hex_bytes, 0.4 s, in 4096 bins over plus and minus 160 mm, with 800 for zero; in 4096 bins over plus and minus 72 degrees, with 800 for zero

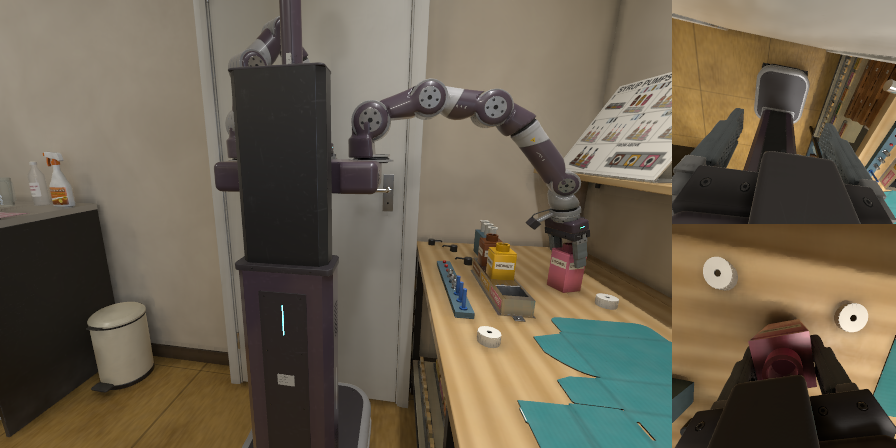R 656 302 834, 25 97 5, 17 0 -98, 62. L -60 94 1188, 0 100 0, 98 0 -19, 94. Base. Camera 394, 0 23 97, 100 1 0

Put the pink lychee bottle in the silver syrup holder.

7AF8676DD81C7FB796939800800800800800800000800800800
